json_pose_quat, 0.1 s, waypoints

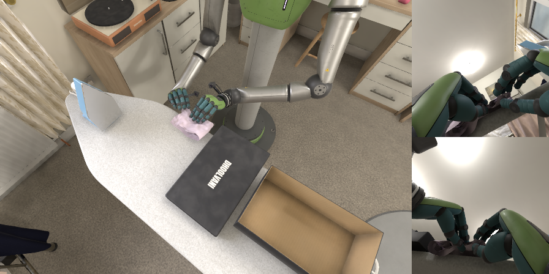R 522 -113 890, 64 75 17, -17 -9 98, 6, tips 15 35 125, 21 56 126, 4 57 125, -13 55 122, -28 54 109. L 546 -66 899, 93 -27 -24, -23 5 -97, 0, tips 14 -38 126, 20 -51 126, 3 -49 126, -12 -47 122, -28 -49 109. Camera 900 217 1588, -39 -25 -89, -51 86 -2
{"right": {"position": [0.522, -0.113, 0.890], "rotation": [0.292, 0.203, 0.610, 0.709], "gripper": 0.006, "thumb": [0.015, 0.035, 0.125], "index": [0.021, 0.056, 0.126], "middle": [0.004, 0.057, 0.125], "ring": [-0.013, 0.055, 0.122], "little": [-0.028, 0.054, 0.109]}, "left": {"position": [0.546, -0.066, 0.899], "rotation": [0.366, -0.478, 0.624, -0.499], "gripper": 0.000, "thumb": [0.014, -0.038, 0.126], "index": [0.020, -0.051, 0.126], "middle": [0.003, -0.049, 0.126], "ring": [-0.012, -0.047, 0.122], "little": [-0.028, -0.049, 0.109]}}

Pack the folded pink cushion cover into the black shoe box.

{"right": {"position": [0.521, -0.113, 0.890], "rotation": [0.291, 0.203, 0.613, 0.706], "gripper": 0.000, "thumb": [0.015, 0.039, 0.124], "index": [0.021, 0.051, 0.126], "middle": [0.004, 0.053, 0.125], "ring": [-0.013, 0.051, 0.122], "little": [-0.028, 0.050, 0.109]}, "left": {"rotation": [0.365, -0.479, 0.623, -0.499], "thumb": [0.017, -0.058, 0.119], "index": [0.020, -0.039, 0.122], "middle": [0.004, -0.043, 0.124], "ring": [-0.012, -0.048, 0.122]}}
